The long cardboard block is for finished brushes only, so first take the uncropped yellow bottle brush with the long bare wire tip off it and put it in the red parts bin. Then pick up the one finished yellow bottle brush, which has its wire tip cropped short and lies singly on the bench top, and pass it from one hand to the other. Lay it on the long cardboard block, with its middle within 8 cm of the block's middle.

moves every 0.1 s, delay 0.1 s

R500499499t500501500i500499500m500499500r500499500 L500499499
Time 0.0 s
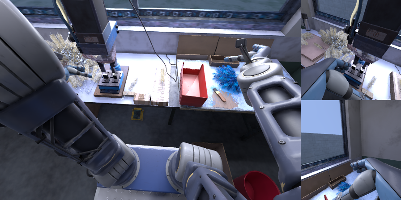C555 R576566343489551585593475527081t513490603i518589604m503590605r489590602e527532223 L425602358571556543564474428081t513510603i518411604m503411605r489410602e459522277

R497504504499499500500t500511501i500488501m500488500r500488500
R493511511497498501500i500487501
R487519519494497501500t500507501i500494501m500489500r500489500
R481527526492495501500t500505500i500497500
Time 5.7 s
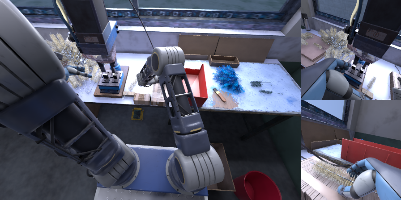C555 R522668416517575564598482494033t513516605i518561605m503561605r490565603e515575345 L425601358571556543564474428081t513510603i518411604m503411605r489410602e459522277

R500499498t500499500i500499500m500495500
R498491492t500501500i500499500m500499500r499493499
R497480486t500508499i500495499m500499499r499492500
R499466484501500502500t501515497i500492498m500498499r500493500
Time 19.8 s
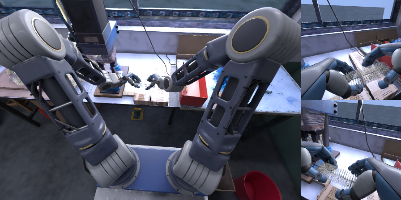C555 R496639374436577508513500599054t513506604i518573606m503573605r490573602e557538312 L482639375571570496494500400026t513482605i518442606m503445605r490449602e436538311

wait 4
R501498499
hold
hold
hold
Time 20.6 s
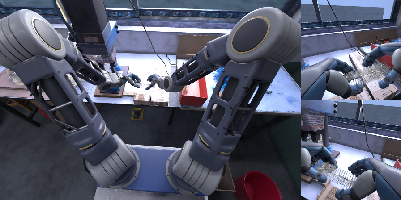C555 R496638374437577508513500599054t513506604i518573606m503573605r490573602e557538312 L482639376571570495494500400026t513482605i518442606m503445605r490449602e436539311

Rt500506500i500496500m500495500r500495500
hold
Rt500506500i500496500m500495500r500495500
Rt500505500i500495500m500495500r500495500
Rt500504500i500495500m500495500r500495500
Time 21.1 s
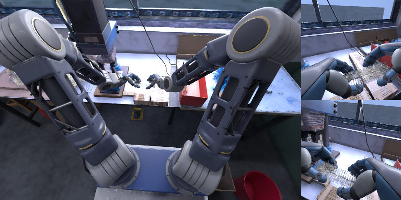C555 R496638374437577508513500599044t513512604i518569606m503568605r490568602e557538312 L482639376571570495494500400026t513482605i518442606m503445605r490449602e436539311

Rt500504500i500495500m500495500r500495500
Rt500504500i500494500m500495500r500495500
Ri500494500m500495500r500495500
Rt500504500i500494500m500495500r500495500
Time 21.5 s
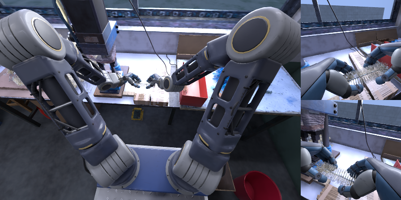C555 R496638374437577508513500599032t513516604i518561606m503561605r490561602e557538312 L482639376571570495494500400026t513482605i518442606m503445605r490449602e436539311

Rt500499500i500494500m500495500r500496500
Ri500499500m500495500r500496500
Rm500494500r500496500
Rt500503500i500497499m500499500r500494500
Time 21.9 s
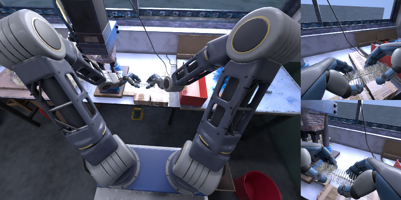C555 R496638374437577508513500599031t513514605i518559606m503556606r490556602e557538312 L482639375571570495494500400026t513482605i519442606m503445605r490449602e436539311

Rt500510499i499493499m500499499
Rt501517497i499489498m500497498
Rt501521495i499488497m500495498
Rt501519495
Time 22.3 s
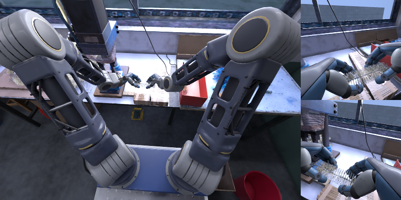C555 R496638374437577508513500599028t513517605i518558606m503556605r490552602e557538312 L482639375571570495494500400026t513482605i519442606m503445605r490449602e436539311

Rt501520495i500486496m501493498r500497500 Lt501491498i499507498m500503499
Rr500497499 L499499499t499500500i500501500m500501500
Lt500502500i500498500m500498500r500498500
L498499499t500504500i500496500m500495500r500495500
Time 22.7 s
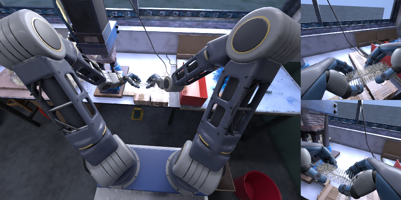C555 R496638374436577508513500599027t513517604i518557606m504555605r490550602e557538312 L482639375571570495494500400028t513484605i518442606m503445606r490449602e436539311

L496494499t500509499i500489499m500487499r500483500
L492485500t500521499i500479499m500480500r500476500
R502499500501502500500 L486475499t500514500i500483500m500483500
R505500501501506500500 L480466497t500508500i499490500m500488500r500487499
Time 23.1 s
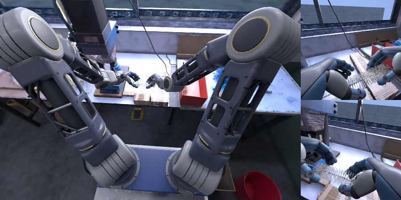C555 R496638374437577508513500599027t512517604i519557606m504555605r490550601e557538312 L479635376571570496494500400057t513497605i519427606m503429605r490430603e437537309

R509500502502510499500 L473466492r500494499
R512500503504514499500 L466472485t500499500
R515500502504516499500 L463479481500500500500
R516501502504517499500 L465483481
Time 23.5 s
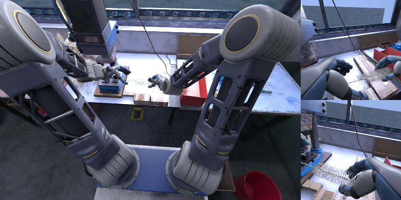C555 R501639376440577522530496595027t512517604i519557606m504555605r490550601e553536312 L466622371571571496494500400067t512501604i518421606m503421605r490421602e442530297

R516501502504517499500t503520495 L471486484
R515502502504517498500 L478489487
R514503502504518498500e490504509 L486494491
R513504503503518499500 L494497496
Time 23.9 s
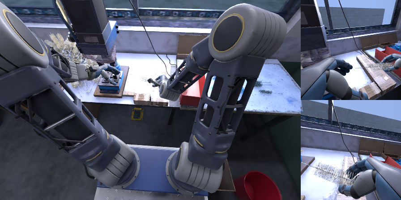C555 R509640378451576543556489582026t513517605i519557606m504555605r490549601e546536314 L454616365571571496494500400067t512500604i518421606m503421605r490421602e443528290

R511505504503518499500
R509506504503518499500
R508507505503517499500
R507508506503517499500 L500499499
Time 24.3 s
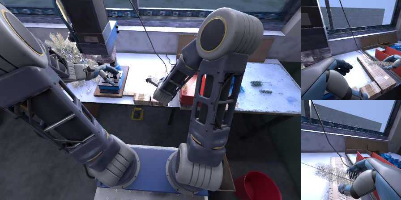C555 R515639380466574558576485564026t513517605i519557606m504555605r490549601e542537319 L455613364571571495494500400067t512500604i518421606m503421605r490421602e444524289

R505509506502518499500
R503510507502518499500
R503510508502518499500
R502511508502518499500
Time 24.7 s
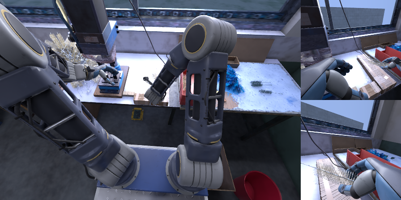C555 R517644384484573567590483540026t513517605i519557606m504555605r490549601e535544327 L455613364571571495493500400067t512500604i518421606m503421605r490421602e444524289

R502512508501517499500
R501513508501517499500
R501513507502516499500
R501513507502515499500e491523517
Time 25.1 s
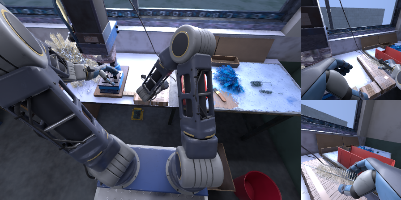C555 R518649387501572570596481519026t513517604i519557606m504555605r490549601e530550333 L455613364571571495494500400067t512500604i518421606m503421605r490421602e444524289

R502515506501513499500
R501517505501512499500
R501518503502510500500
R501518502501507500500
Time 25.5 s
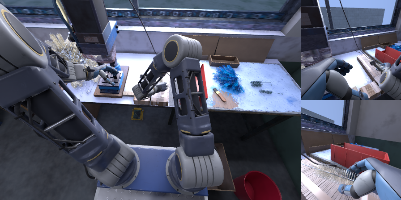C555 R518660391515570570598480500026t513517604i519557606m504554605r490549601e525564341 L454616365571571496494500400067t512500604i518421606m503421605r490421602e443528290

R500518502501505500500
R500516501501505500500
R501511500
hold
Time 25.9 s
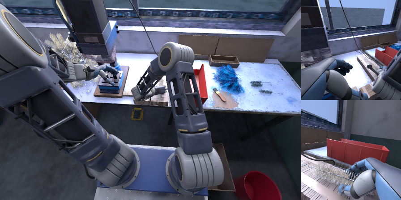C555 R520664391521569569597479490026t513517604i519557606m504554605r490549601e523570344 L455613364571571495493500400067t512500604i518421606m503421605r490421602e444524289

R500501499500500500500
hold
hold
R500499499
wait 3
Rt504520495i498485496m500495498r500501501
hold
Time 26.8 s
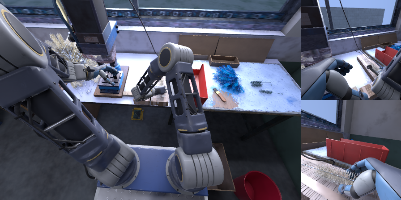C555 R520664391522569569597479490026t513517604i519557606m504554605r490549601e523570344 L455613364571571495493500400067t512500604i518421606m503421605r490421602e444524289

hold
hold
Rt501514497i500489497m500497499r499500500
Rt500504500i500497500m500499500r499500500
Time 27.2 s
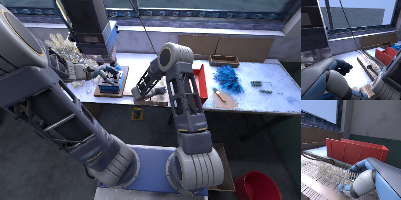C555 R518668392521569569597479491026t515517605i517558606m503554605r490549601e522573345 L454616365571571496494500400067t512500604i518421606m503421605r490421602e443528290

Rt500499500i500501500m500501500r500501500
Rt500497500i500503500m500504500r500504500
Rt500495499i500506499m500507499r500508500
Rt499484499i500518498m500516500r499527501
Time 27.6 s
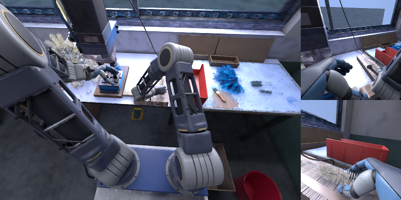C555 R518668392521569569597479491031t515515605i517560606m503556605r490550601e522574345 L454616365571571496494500400067t512500604i518421606m503421605r490421602e443528290

Rt498489500i500515499m500516500r500526500
Rt498494500i500509499r500516500
Ri500501500
hold
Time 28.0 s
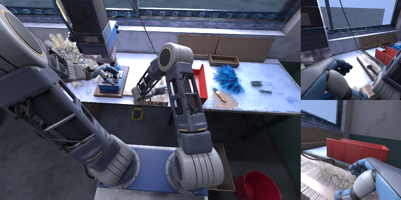C555 R520664391521569569597479490057t513504605i517575605m503573605r489575602e523570344 L455613364571571495493500400067t512500604i518421606m503421605r490421602e444524289

R500497499t500501500
R500489497
R500480494
R502471488500499502500
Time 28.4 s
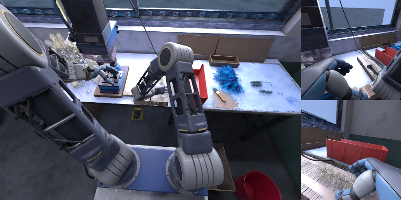C555 R520661390521569569597479491056t513505604i517574605m503573605r489574602e523566342 L455613364571571495493500400067t512500604i518421606m503421605r490421602e444524289

R505466481500498505500
R509464475501496507500
R512466471501495509500
R512470471500495509500e523460467
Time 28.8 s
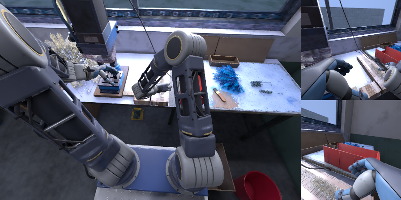C555 R521651383512570570599487496056t513505604i517574605m503573605r489574602e530552332 L454616365571571496494500400067t512500604i518421606m503421605r490421602e443528290

R510474474500496508500e520467468
R508480480500497506500e513474471
R506486485500498505500
R503492492
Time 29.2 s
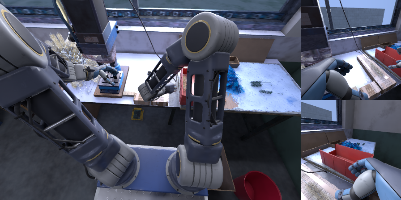C555 R524641373500571571600499501056t513505604i517574605m503573605r489574602e536540320 L454616365571571496494500400067t512500604i518421606m503421605r490421602e443528290

hold
hold
hold
hold
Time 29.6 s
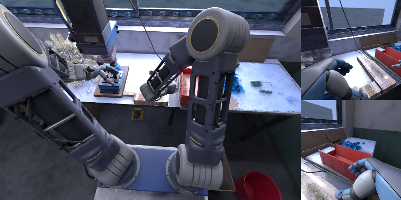C555 R526636370499571571600500501056t513505604i517574605m503573605r489574602e537535317 L455613364571571495493500400067t512500604i518421606m503421605r490421602e444524289

hold
hold
hold
hold
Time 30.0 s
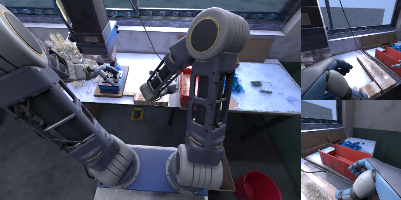C555 R526636370499571571600500501056t513505604i517574605m503573605r489574602e537535317 L455613364571571495493500400067t512500604i518421606m503421605r490421602e444524289

hold
hold
hold
hold
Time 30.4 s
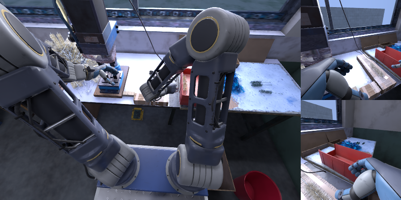C555 R526636370499571571600500501056t513505604i517574605m503573605r489574602e537535317 L455613364571571495493500400067t512500604i518421606m503421605r490421602e444524289

done
